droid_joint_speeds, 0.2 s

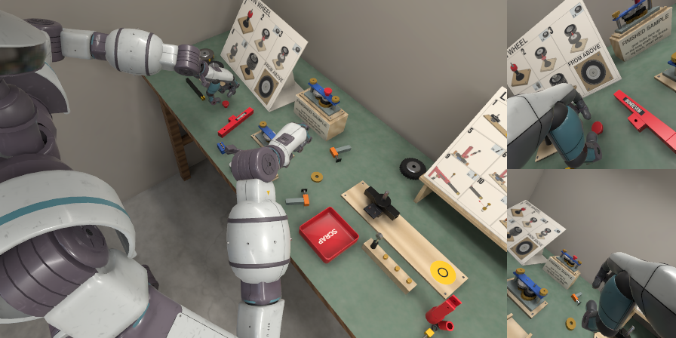R joints 35 32 -37 132 5 -72 39, 622 -51 1051, 44 11 -89, 86 24 46, 15, tips 24 33 133, 25 84 135, 9 54 93. L joints 45 69 -52 108 38 -54 53, 641 418 885, 0 -1 -100, -99 -11 0, 16, tips 24 -32 133, 26 -84 135, 9 -54 93. Torso joints 544. Base. Camera 152 -546 1855, 33 50 -80, 84 -55 0

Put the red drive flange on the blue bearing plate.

[0.00, 0.00, 0.00, 0.00, 0.00, 0.00, 0.00, 0.87, 0.000, 0.000, 0.000, 0.000, 0.000, 0.000, 0.000, 0.000, 0.000, -0.02, -0.07, -0.01, -0.02, -0.08, -0.01, 0.04, 0.86, 0.000, 0.000, 0.000, 0.000, 0.000, 0.000, 0.000, 0.000, 0.000, 0.000, 0.000, 0.000, 0.00]
